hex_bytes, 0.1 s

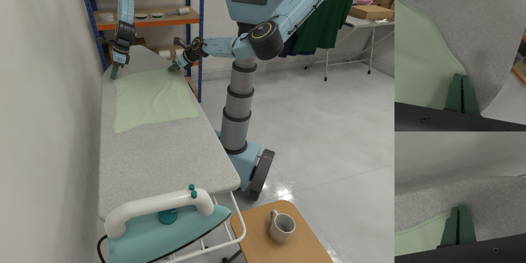R -376 484 940, -41 90 -13, -31 0 95, 2. L -120 484 1027, -69 63 36, 45 -1 89, 1. Camera 1379, 1 65 76, 100 -1 0

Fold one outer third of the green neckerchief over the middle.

8007F67E4800800800FB980B7FF7F9800800800FCD
